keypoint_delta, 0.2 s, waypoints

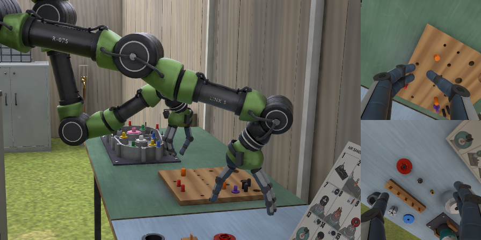R 160 434 1144, 0 100 -1, 90 0 -44, 126, tips 0 -75 146, 12 74 147, -12 74 147. L 2 448 1653, -7 100 -4, 80 8 60, 22, tips 0 20 146, 12 -19 147, -12 -20 147. Base. Camera 567, 1 20 98, 100 -3 0

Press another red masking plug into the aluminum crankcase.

R500500500 L509515448506501501493500504t500501500i500499500 B500500500
